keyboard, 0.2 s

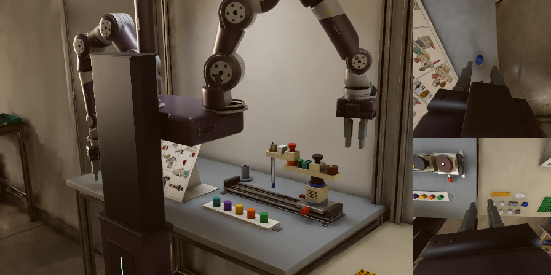R 392 340 1244, 0 100 0, 85 0 -53, 25. L -420 571 1730, 0 100 0, -91 0 -41, 43. Base. Camera 623, -1 24 97, 100 3 0

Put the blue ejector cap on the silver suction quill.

L> d1 f1 s1
